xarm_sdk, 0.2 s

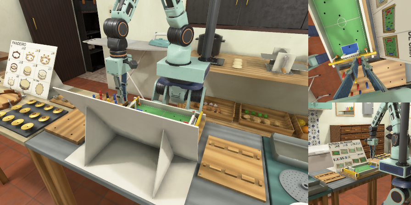R 426 -120 938, 0 0 -100, 100 0 0, 13. Base. Camera 960 274 1296, -79 -36 -50, -42 91 1
arm.set_servo_cartesian([425.6, -120.5, 938.3, 179.8, -0.1, 89.8])
arm.set_gripper_position(78)
base.move(0.0, 0.0, 0.0)

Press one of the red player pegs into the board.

arm.set_servo_cartesian([425.4, -74.3, 938.3, 179.8, -0.4, 89.8])
arm.set_gripper_position(1)
base.move(-0.1, 0.2, 0.0)
